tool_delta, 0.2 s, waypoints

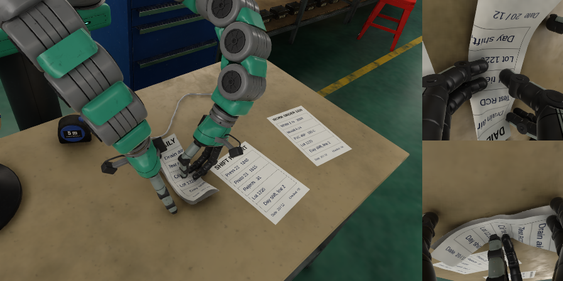R -27 582 446, 33 92 18, -39 -4 92, 126, tips 0 -73 146, 12 72 147, -12 72 147. L 35 582 480, -34 90 -27, -70 -44 -57, 12, tips 0 16 146, 12 -13 146, -12 -13 146. Camera 602, 10 70 71, 99 -14 0

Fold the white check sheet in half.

R500500500t500500500m500500500 L499499504500500500504t500500500i500496501m500496501
